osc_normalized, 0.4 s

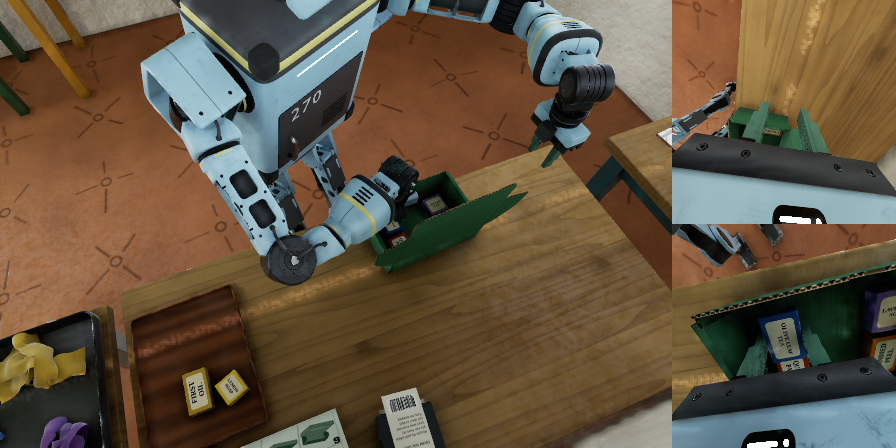R 329 -10 40, 0 0 -100, 41 91 0, 46. L 532 266 229, 0 0 -100, 91 -41 0, 40. Base. Camera 605 -477 999, -35 33 -88, 74 68 -3

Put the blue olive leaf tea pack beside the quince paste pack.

[-0.003, -0.002, -0.065, 0.000, 0.000, 0.000, 0.34, 0.000, 0.000, 0.000, 0.000, 0.000, 0.000, 0.28, 0.000, 0.000, 0.000]
